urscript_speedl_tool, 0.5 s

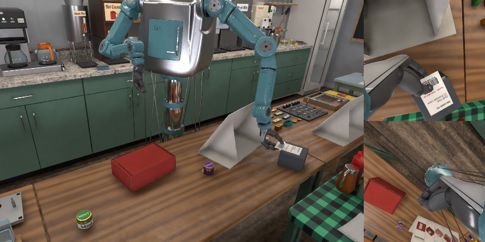R -177 417 1195, 46 50 -73, -27 86 42, 0, tips 14 47 122, 21 50 125, 5 48 124. L 499 627 1061, 85 51 -13, 45 -84 -30, 16, tips 16 -28 124, 21 -59 126, 5 -59 125. Base. Camera 706, 2 44 90, 100 -4 0

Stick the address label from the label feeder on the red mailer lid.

speedl(in_tool([0.000, 0.000, 0.000, 0.00, 0.00, 0.00]), a=5) # right
rq_move(255) # right
set_thumb([0.000, 0.000, 0.000]) # right
set_index([0.000, 0.000, 0.000]) # right
set_middle([0.000, 0.000, 0.000]) # right
speedl(in_tool([0.000, 0.000, 0.000, 0.00, 0.00, 0.00]), a=5) # left
rq_move(250) # left
set_thumb([0.000, -0.014, 0.000]) # left
set_index([0.000, 0.001, -0.001]) # left
set_middle([0.000, 0.012, 0.000]) # left
set_base([0.000, 0.000, 0.000])
